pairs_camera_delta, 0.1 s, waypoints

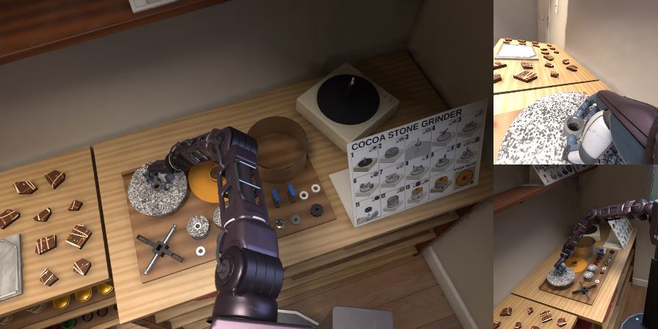R -285 70 1220, -18 78 60, -87 -42 28, 16, tips 12 19 92, 15 57 93, 5 38 53, -8 35 48, -18 35 43. Base. Camera 1156, -7 -47 -88

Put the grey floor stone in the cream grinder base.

position x=+39 y=-35 z=-23 rotation rx=+0.4 ry=+3.2 rz=+6.8 grip=-15 thumb thumb_x=+3 thumb_y=+19 thumb_z=-9 index index_x=+3 index_y=-20 index_z=-13 middle middle_x=+0 middle_y=+0 middle_z=+0 ring ring_x=+0 ring_y=-1 ring_z=+1 little little_x=+0 little_y=+0 little_z=+0 | base forward=+0 left=+0 turn_left=+0.0
